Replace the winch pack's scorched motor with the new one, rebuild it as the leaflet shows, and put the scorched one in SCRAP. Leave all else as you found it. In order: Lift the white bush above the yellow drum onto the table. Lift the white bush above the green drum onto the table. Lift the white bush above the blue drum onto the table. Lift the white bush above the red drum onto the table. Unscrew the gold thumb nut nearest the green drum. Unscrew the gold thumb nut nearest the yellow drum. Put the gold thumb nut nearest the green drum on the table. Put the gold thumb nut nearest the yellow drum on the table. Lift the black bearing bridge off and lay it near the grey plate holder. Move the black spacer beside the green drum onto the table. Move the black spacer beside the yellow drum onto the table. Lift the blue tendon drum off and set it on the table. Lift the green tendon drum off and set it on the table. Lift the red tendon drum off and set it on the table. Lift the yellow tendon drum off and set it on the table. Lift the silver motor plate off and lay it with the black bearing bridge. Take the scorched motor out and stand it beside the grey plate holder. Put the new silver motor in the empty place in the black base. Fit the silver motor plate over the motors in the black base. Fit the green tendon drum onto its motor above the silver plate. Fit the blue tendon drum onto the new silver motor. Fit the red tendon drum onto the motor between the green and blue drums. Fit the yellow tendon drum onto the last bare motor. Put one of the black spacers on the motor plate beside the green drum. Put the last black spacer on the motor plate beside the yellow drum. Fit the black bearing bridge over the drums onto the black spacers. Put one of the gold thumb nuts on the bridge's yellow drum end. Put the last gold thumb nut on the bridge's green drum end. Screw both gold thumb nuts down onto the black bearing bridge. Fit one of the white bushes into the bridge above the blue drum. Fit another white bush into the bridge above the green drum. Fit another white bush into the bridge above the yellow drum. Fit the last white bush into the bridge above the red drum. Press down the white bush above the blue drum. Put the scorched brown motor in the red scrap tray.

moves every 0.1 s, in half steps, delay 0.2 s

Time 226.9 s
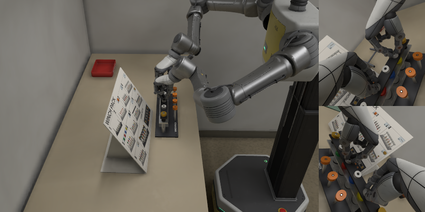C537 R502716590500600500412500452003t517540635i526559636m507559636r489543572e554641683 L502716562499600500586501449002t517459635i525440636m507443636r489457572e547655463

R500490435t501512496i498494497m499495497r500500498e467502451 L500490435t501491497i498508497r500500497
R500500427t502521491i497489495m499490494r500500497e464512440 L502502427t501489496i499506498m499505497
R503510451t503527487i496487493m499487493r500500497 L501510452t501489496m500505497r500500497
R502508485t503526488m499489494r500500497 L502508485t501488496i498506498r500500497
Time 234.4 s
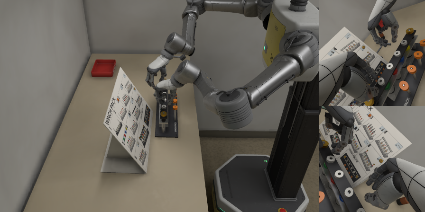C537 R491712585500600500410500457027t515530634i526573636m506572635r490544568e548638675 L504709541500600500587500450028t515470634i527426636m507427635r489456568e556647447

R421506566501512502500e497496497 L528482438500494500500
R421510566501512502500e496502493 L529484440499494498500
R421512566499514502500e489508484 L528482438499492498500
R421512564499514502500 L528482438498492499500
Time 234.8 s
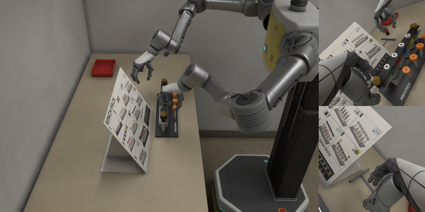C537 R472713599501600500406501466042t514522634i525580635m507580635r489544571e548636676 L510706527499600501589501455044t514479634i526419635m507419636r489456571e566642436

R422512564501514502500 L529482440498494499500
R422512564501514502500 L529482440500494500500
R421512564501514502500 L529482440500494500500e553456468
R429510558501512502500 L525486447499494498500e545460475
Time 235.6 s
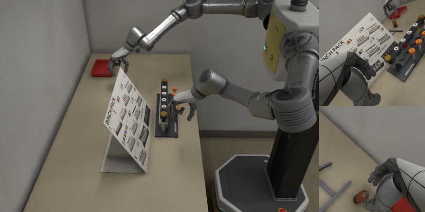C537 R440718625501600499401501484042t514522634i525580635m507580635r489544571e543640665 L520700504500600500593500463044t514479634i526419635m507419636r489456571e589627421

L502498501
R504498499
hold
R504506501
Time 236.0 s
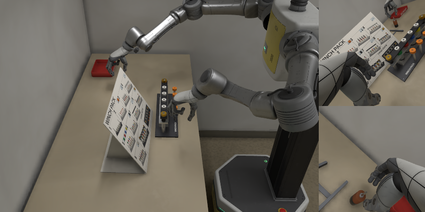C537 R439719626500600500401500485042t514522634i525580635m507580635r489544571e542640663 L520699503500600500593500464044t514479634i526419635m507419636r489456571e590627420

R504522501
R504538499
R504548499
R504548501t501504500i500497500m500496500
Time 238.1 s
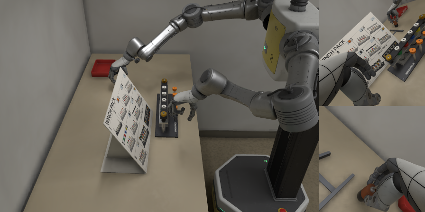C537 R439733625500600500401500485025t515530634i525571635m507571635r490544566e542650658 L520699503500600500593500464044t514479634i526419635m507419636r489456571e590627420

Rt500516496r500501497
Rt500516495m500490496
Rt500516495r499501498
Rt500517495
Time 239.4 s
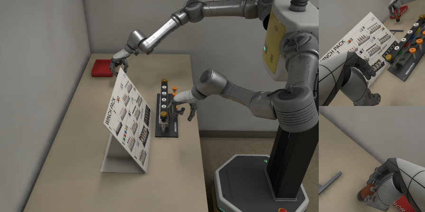C537 R440725637500600500400500497024t515530634i525570635m507571635r489547560e545645668 L520699503500600500593500464044t514479634i526419635m507419636r489456571e590627420

R506486596500526500500t500519494e507496519
R507486591500524500500t500519494
R505486577500520500500t500519494
R506488557502516499500t500519494
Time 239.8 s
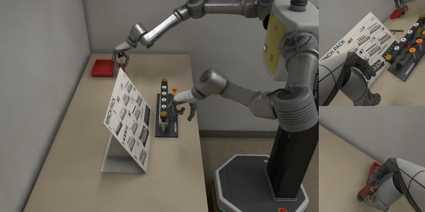C537 R440722658500600499401500516024t515530634i525570635m507571635r489547560e548642675 L520700503500600500593500464044t514479634i526419635m507419636r489456571e590627420

R504492530t500519494
R504496507t500519494
Rt500519494
Rt500519494
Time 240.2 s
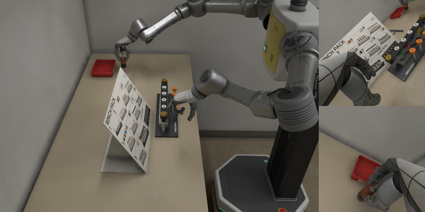C537 R441721671500600500404500528024t515530634i525570635m507571635r489547560e550642677 L520699504500600500593500464044t514479634i526419635m507419636r489456571e590627420

Rt500519494
Rt499519494
Rt499519494
R503496497t499519494
Rt499519494
Rt499519494
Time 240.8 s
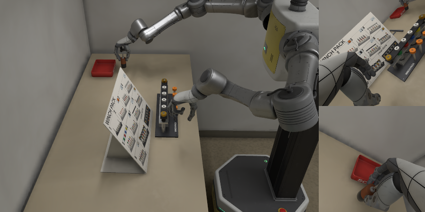C537 R441721671500600500404500528024t515530634i525570635m507571635r489547560e550642677 L520699504500600500593500464044t514479634i526419635m507419636r489456571e590627420

Rt499519494
Rt499519494
Rt499519494 B503499500
Rt499519494 B511497500
Rt499519494 B522495500
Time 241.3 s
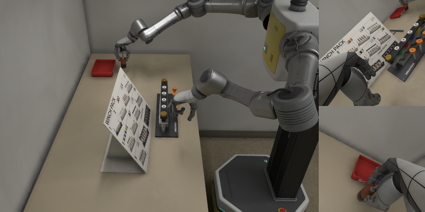C537 R441721671500600500404500528024t515530634i525570635m507571635r489547560e550642677 L520699504500600500593500464044t514479634i526419635m507419636r489456571e590627420

Rt499519494 B532493500
Rt499519494 B538491500
Rt499519494m499488495 B541491500
Rt499519494 B541491500
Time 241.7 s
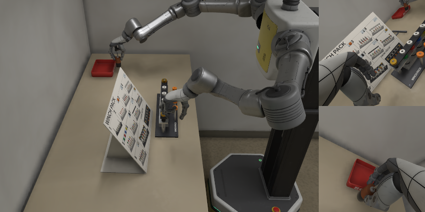C537 R430721673500600500404500528024t515530634i525570635m507571635r489547560e541642679 L509699506500600500593500464044t514479634i526419635m507419636r489456571e581627423

Rt499519494 B535492499
Rt499519494 B527494499
Rt499519494 B516496500
Rt499519494
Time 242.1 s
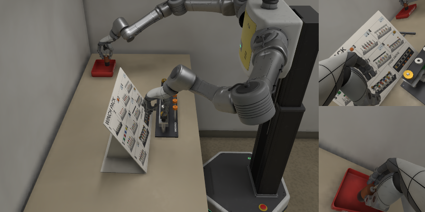C537 R413721678501600500404500528024t515530634i525570635m507571635r489547560e524642684 L492700511500600500593500464044t514479634i526419635m507419636r489456571e564627427

Rt499519494
Rt499519494
Rt498519494
Rt498519494
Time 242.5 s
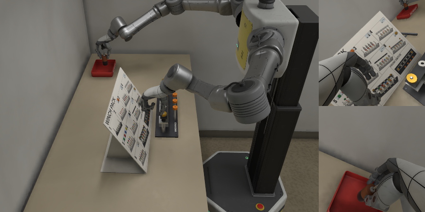C537 R412720679500600500404500528024t515530634i525570635m507571635r489547560e521641686 L491699511500600500593500464044t514479634i526419635m507419636r489456571e560626428

Rt498519494
Rt498519494
Rt498519494
Rt498519494
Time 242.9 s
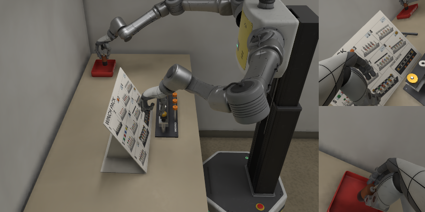C537 R411721679500600500404500528024t515530634i525570635m507571635r489547560e520642685 L490700511500600500593500464044t514479634i526419635m507419636r489456571e560627428

Rt498519494
R501502498t498519494
R497514497t498519494
R495528497t498519494
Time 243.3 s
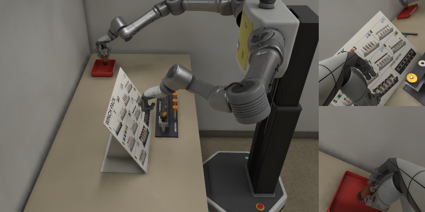C537 R411721679500600500404500528024t515530634i525570635m507571635r489547560e520642685 L490699511500600500593500464044t514479634i526419635m507419636r489456571e560627428

R498538499t498519494
R502538499t498519494
R504528501t498519494
R504516499t498511497i499495498m500493497
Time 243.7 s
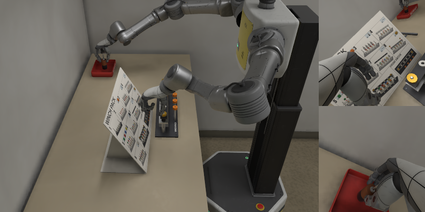C537 R410728678501600500404501528024t515530634i525570635m507571635r489547560e519647681 L490699511500600500593500464044t514479634i526419635m507419636r489456571e560627428

Rt500502500i500499500m500499500
R504500501t500499500i500501500m500501500
hold
Ri500501500m500501500
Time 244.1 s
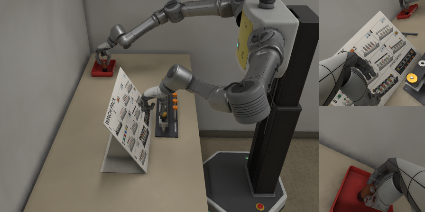C537 R410732678500600500404500528026t515529634i526571635m507572636r489547560e518650679 L490699511500600500593500464044t514479634i526419635m507419636r489456571e560627428

Rt500500499i500501500m500501500
Rt499497500i500505500m500504500
Rt499492500i500508500m500508500r500498504
Rt498490500i500509500m500509500r500499505
Rt499493500r500499506
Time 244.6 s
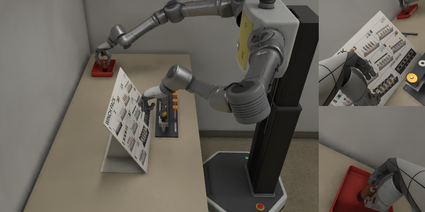C537 R410732678500600500404500528032t515527634i526574635m507575636r489547560e518651679 L490699511500600500593500464044t514479634i526419635m507419636r489456571e560627428

Rt500497500i500503500r500499506
R504492499
R504480499r500498504
R504462501
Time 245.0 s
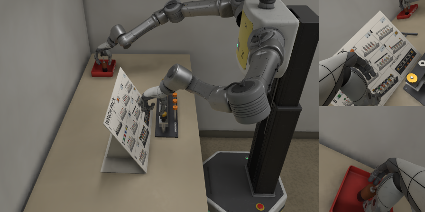C537 R410732678500600500404500528048t513518634i526582635m507583636r489545568e518651679 L490699511500600500593500464044t514479634i526419635m507419636r489456571e560627428

R504442501r500499502
R516428499498498501500e507450531
R542432494500492500500e526442555
R568444491500486500500e543448571
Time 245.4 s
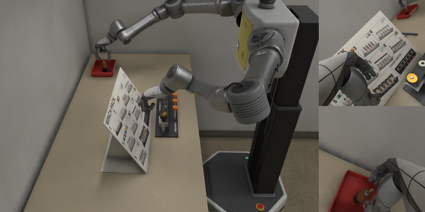C537 R410723678500600500404500528048t513519634i526582635m507583636r489543571e519646682 L490699511500600500593500464044t514479634i526419635m507419636r489456571e560627428

R590460489498482499500e557458577
R601472488498478499500e567464574
R604476487499476498500e567468566
R604478485499476496500e564466557
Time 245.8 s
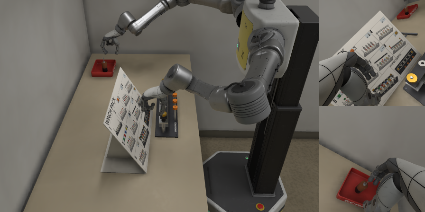C537 R425712676499600501401499517048t513519634i526582635m507583636r489543571e529634698 L491699511500600500593500464044t514479634i526419635m507419636r489456571e560627428

R604478485497478497500e567466552
R604478485497478497500e565466544
R604478485499476496500
R602476485499476498500
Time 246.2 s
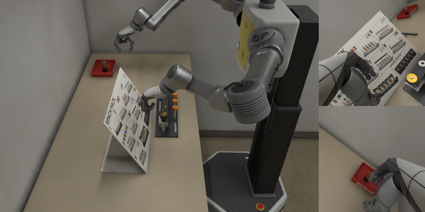C537 R447707673499600501400499500048t513519634i526582635m507583636r489543571e545626712 L490700511500600500593500464044t514479634i526419635m507419636r489456571e560627428

R604478485498478499500
R604478485497478497500
R604478485499478496500
R596480487499478498500
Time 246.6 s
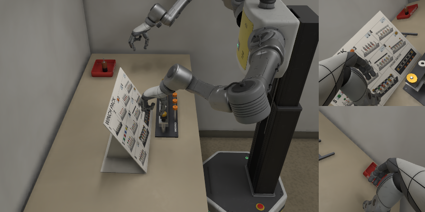C537 R469701669498600500401498483048t513519634i526582635m507583636r489543571e561620721 L490699511500600500593500464044t514479634i526419635m507419636r489456571e560627428

R578482488499482498500
R556488492499488496500
R528496496
hold
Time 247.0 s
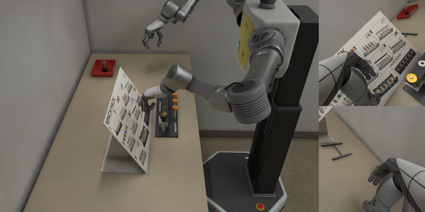C537 R488697667499600501405499469048t513519634i526582635m507583636r489543571e576614726 L491699511500600500593500464044t514479634i526419635m507419636r489456571e560627428

hold
hold
hold
hold
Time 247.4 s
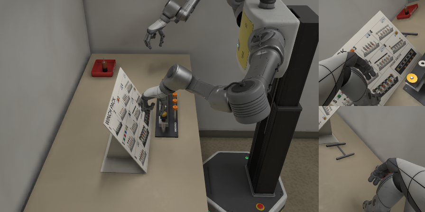C537 R489697667500600500405500468048t513519634i526582635m507583636r489543571e578613726 L490699511500600500593500464044t514479634i526419635m507419636r489456571e560627428

hold
hold
hold
hold
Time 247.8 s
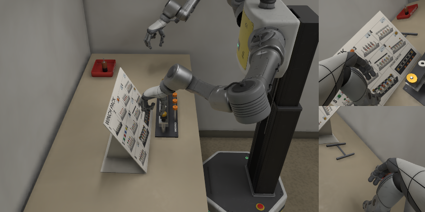C537 R490697667500600500405500468048t513519634i526582635m507583636r489543571e578613726 L490699511500600500593500464044t514479634i526419635m507419636r489456571e560627428

hold
hold
hold
hold
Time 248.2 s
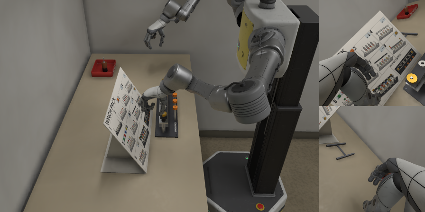C537 R490697667500600500405500468048t513519634i526582635m507583636r489543571e578613726 L490699511500600500593500464044t514479634i526419635m507419636r489456571e560627428

hold
hold
hold
hold
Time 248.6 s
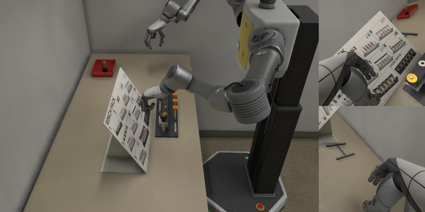C537 R490697667500600500405500468048t513519634i526582635m507583636r489543571e578613726 L490699511500600500593500464044t514479634i526419635m507419636r489456571e560627428

done
